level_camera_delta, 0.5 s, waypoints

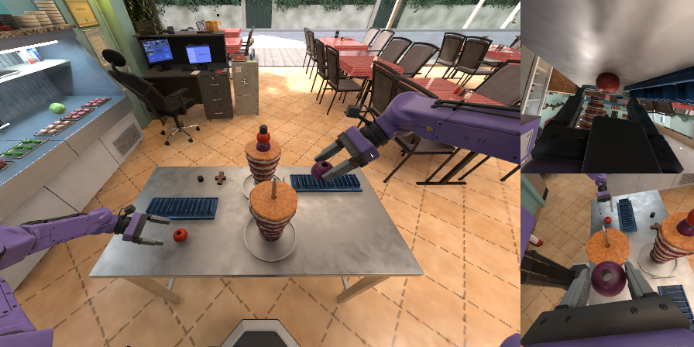R 177 328 354, -70 71 -6, -9 0 100, 61. L -387 655 330, 84 54 8, -10 0 100, 78. Base. Head 0 45. Camera 719, 0 70 71, 100 0 0

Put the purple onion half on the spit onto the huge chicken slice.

R363495490499493500494 L500500500 B500500500
